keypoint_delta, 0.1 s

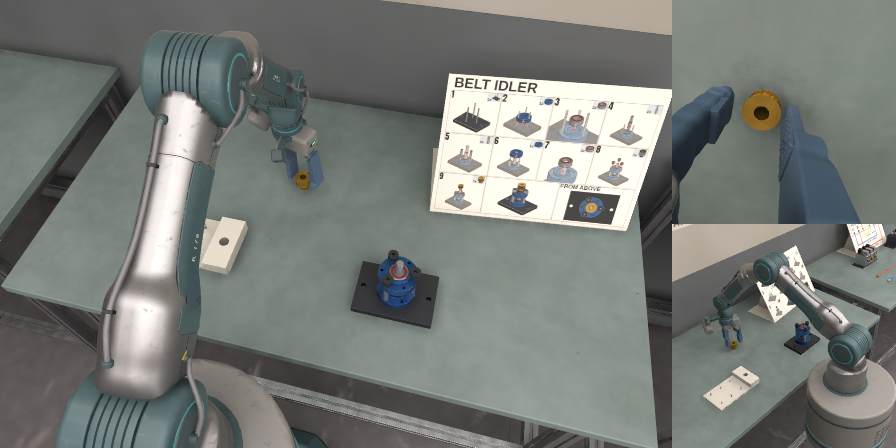R -125 901 753, 0 100 -1, -85 0 53, 50. Base. Camera 938, -3 83 56, 100 3 0

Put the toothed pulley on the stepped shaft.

R502510499500501499501501500 B500500500
